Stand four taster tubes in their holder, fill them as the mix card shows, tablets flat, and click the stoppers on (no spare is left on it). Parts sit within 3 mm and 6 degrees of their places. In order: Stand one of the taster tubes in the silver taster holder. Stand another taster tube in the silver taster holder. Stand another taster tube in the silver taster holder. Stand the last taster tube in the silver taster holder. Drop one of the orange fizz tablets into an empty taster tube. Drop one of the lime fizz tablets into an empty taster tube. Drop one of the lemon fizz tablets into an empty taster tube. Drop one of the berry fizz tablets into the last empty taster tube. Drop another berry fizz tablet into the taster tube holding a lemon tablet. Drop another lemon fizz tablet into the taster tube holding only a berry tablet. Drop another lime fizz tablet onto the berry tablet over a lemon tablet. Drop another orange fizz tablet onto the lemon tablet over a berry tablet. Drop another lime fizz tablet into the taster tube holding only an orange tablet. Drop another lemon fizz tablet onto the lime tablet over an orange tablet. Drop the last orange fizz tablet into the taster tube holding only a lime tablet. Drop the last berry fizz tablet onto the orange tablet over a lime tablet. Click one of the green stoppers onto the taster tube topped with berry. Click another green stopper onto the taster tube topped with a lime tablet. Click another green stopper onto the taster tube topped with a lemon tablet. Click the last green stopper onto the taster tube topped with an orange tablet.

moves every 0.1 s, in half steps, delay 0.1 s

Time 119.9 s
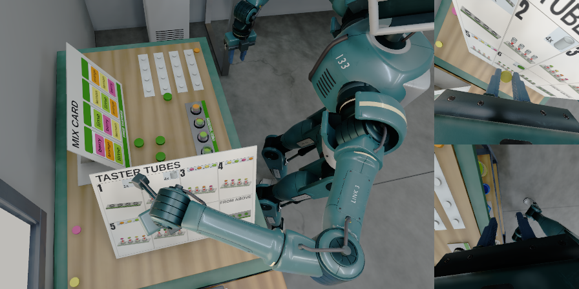C560 R537715473500600500592500538040e589640524 L483680306486597521582500558024e562633273

L517414563500478500500
L519420573500476500500
L521430581502474499500
L522448592502472499500e475466521
L519468600502472499500e467462529
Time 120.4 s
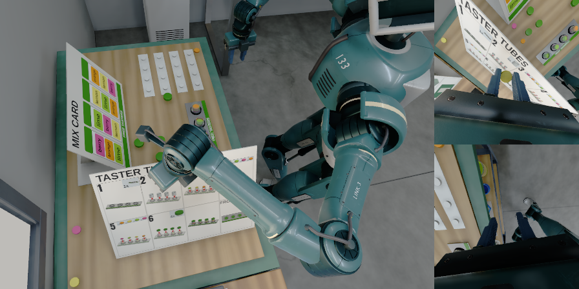C560 R537715473500600500592500538040e589640524 L487658325481597517567500574024e557627277

L518494602500472500500e465466532
L518518602500470500500
L518538598500472500500
L518552593502474499500
L518564589502474499500
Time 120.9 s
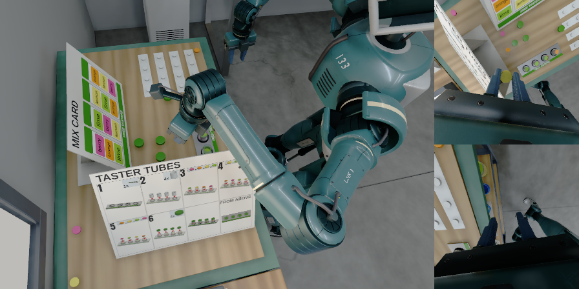C560 R537715473500600500592500538040e589640524 L492661352478597511546500589024e546620287

L517570583502476499500e457490549
L516576579500478500500
L515578577500478500500
L516580575502478499500
L515580573503478501500
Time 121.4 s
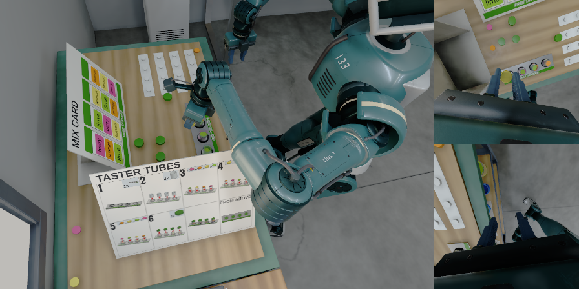C560 R537715473500600500592500538040e589640524 L496681374476597506526500597024e533620302

L517580572501478502500
L517582572500478500500
L515582573500478500500e462526587
L514582571500478500500e467530589
L516580570501478502500e473540588
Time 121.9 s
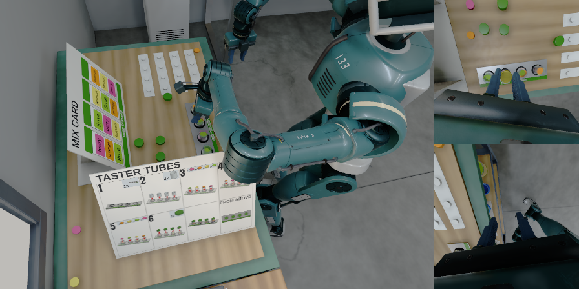C560 R537715473500600500592500538040e589640524 L499702393475597501506500600024e522626324

L515578564503480501500e482542582
L511566546502486499500e489540561
L505550524
L502528508500498500500
L501510502
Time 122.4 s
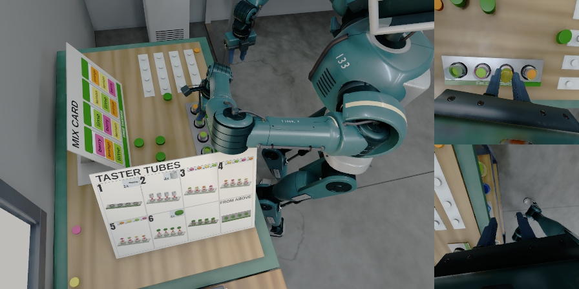C560 R537715473500600500592500538040e589640524 L502720405476597499493500600024e519636338

hold
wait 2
L500504500
L501508502
L501510502
L500510500
